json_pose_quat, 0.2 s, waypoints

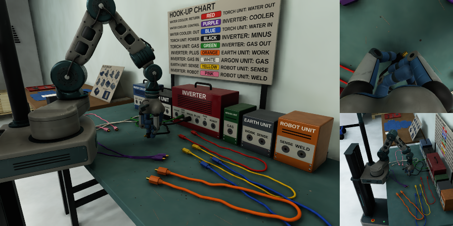R 405 105 41, -7 -1 -100, -7 100 -1, 17, tips 0 -13 156, -13 0 127, 0 23 160, 24 0 97. Base. Camera 138 -742 391, 37 88 -28, 92 -39 -2
{"arm": {"position": [0.405, 0.105, 0.041], "rotation": [0.035, 0.036, -0.999, 0.005], "gripper": 0.017, "thumb": [0.000, -0.013, 0.156], "index": [-0.013, 0.000, 0.127], "middle": [0.000, 0.023, 0.160], "ring": [0.024, 0.000, 0.097]}, "base": [0.000, 0.000, 0.000]}

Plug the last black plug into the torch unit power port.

{"arm": {"position": [0.399, 0.112, 0.047], "rotation": [0.045, -0.073, -0.996, -0.003], "gripper": 0.002, "thumb": [0.000, -0.005, 0.152], "index": [-0.014, 0.000, 0.126], "middle": [0.000, 0.010, 0.155], "ring": [0.023, 0.000, 0.099]}}
